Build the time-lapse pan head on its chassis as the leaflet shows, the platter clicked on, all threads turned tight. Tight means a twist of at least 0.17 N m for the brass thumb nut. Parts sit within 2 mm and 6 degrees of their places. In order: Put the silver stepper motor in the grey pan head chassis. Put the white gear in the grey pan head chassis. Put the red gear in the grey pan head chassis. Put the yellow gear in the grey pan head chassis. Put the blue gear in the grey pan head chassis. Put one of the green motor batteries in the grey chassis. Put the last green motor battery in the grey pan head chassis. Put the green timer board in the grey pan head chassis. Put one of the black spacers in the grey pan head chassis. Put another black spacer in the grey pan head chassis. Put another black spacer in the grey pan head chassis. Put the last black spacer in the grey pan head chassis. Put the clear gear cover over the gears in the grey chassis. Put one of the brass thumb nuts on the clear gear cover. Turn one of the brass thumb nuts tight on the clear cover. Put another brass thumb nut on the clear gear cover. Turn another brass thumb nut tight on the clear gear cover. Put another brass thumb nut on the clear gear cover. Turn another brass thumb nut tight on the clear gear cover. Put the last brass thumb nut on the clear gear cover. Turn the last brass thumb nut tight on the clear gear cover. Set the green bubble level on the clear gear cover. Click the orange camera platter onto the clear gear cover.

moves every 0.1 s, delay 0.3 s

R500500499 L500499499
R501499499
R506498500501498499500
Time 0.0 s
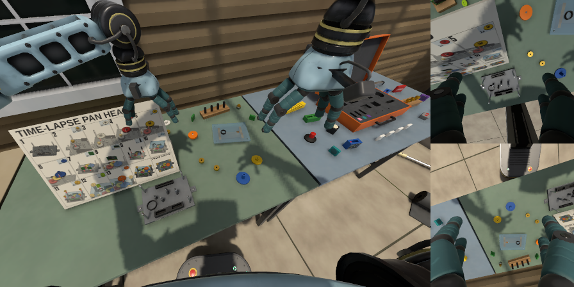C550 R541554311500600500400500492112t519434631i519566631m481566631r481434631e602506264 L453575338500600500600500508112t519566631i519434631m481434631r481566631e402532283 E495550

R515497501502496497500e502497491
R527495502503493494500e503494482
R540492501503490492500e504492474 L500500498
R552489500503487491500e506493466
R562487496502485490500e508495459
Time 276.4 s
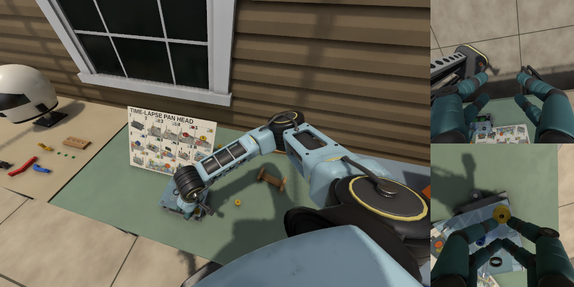C548 R477647303490599509435500424008t517489629i519512629m481505628r481494628e552576327 L375576211500600500410500543040t519528631i519472631m481472631r481527631e407553148 E470548

Rt502500500i500498499m500501500r500499500
R507500494499500499500t502500500i500499500m500501501r500498501
R506500494t501500500r500500501
Rt500502500i500498500m500499500r500501500
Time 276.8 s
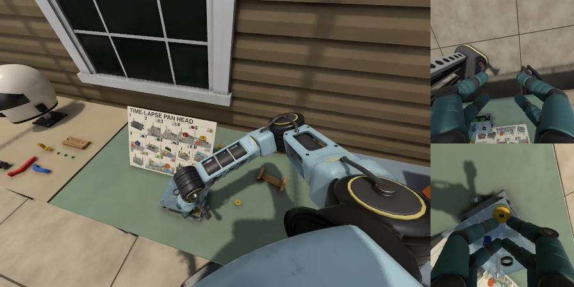C549 R478647303490599510428500430011t517487630i519514630m481506628r481493628e552576326 L375576210500600500410500543040t519528631i519472631m481472631r481527631e407553147 E470548

Rt499501499i500499499m500501499r500499499
Rt499499499i500500499m500503500r500497500
Rt501495499i500504499m500511501r500490501
Rt501494500i500506500m500512502r500489502
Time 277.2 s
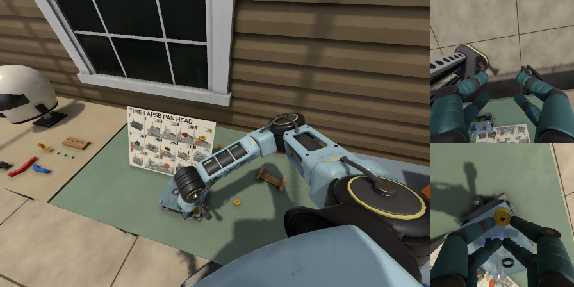C548 R478647303491599509428500431019t517483631i519518631m481507629r481492629e551576327 L374576211500600500410500543040t519528631i519472631m481472631r481527631e406553148 E470548

Rt502494500i500507500m500511502r500490502
Rt501498500i500502500m500507501r500493501
Rt501500501
Ri500498500m500503500
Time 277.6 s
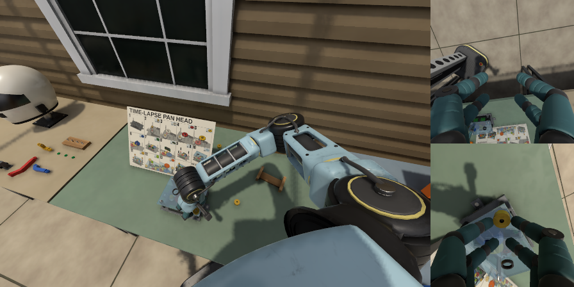C548 R478647302491599509428500431028t517478630i519522631m481516630r481484630e551576327 L374576211500600500410500543040t519528631i519472631m481472631r481527631e405553149 E470548

hold
hold
Rr500499500
hold
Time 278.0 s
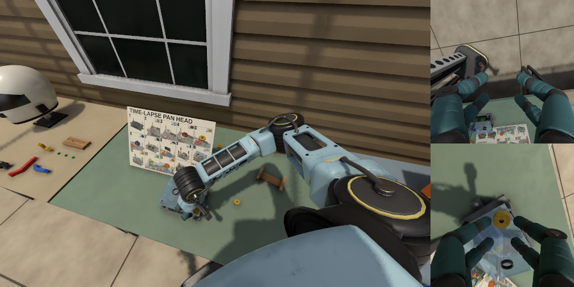C548 R478647302491599509428500430029t519477631i519523631m481523631r481478631e551576327 L374576211500600500410500543040t519528631i519472631m481472631r481527631e405553149 E470548

R501499500
R501494500
R502487500500499500500
R505479501500496500500
R510474502500490500500t500497499i500503500m500503500r500497500
R520479505500480500500
R530488507500469500500
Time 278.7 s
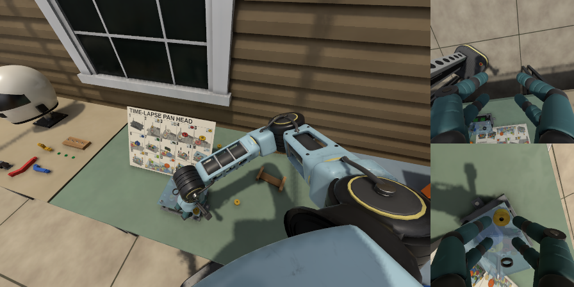C548 R478645302491599509429500430029t519477631i519523631m481523631r481477631e552575328 L374576211500600500410500543040t519528631i519472631m481472631r481527631e405553149 E470548

R541500509500458500500t500499500
R549508511500451500500e555482490
R554513511500447500500e557481485
R556514511500446500500
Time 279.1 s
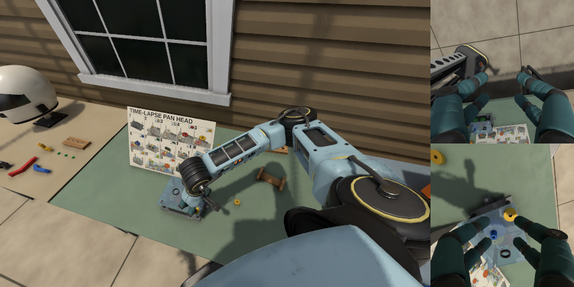C548 R486639305489599506455500411035t519475631i519525631m481525631r481475631e563569328 L374576211500600500410500543040t519528631i519472631m481472631r481527631e406553149 E470548

R556515511499446499500
R555516510499448499500
R548519509500455499500
R539520507500464500500
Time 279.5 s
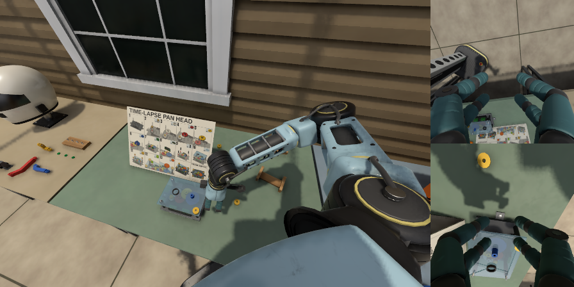C548 R502642308487599500507501400035t519474631i519526631m481526631r481475631e582563322 L374576211500600500410500543040t519528631i519472631m481472631r481527631e405553149 E470548

R526519505500476500500
R515516502500486500500
R507510501
hold
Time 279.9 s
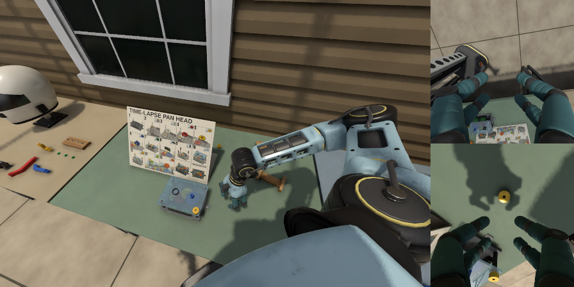C548 R517649311489599493554500416035t519474631i519526631m481526631r481475631e592562315 L374576211500600500410500543040t519528631i519472631m481472631r481527631e405553149 E470548

hold
hold
R500507499
R499514499
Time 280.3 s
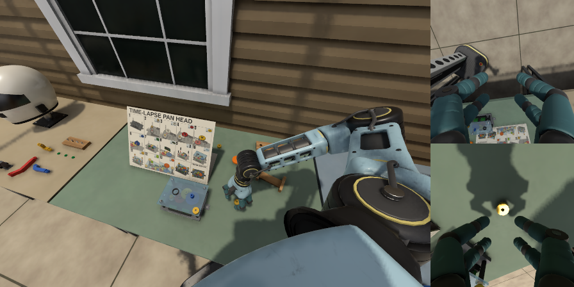C548 R519652311490599493561500421035t519474631i519526631m481526631r481475631e593562314 L374576211500600500410500543040t519528631i519472631m481472631r481527631e405553149 E470548

R499524499
R499528499
R500526499
R500518499e492505505
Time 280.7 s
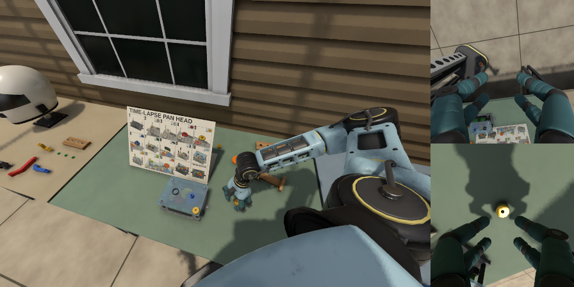C548 R519658311490599492561500420035t519474631i519526631m481526631r481475631e591564316 L374576211500600500410500543040t519528631i519472631m481472631r481527631e405553149 E470548

hold
hold
R501501500
Rt500505500i500495500m500495500r500505500
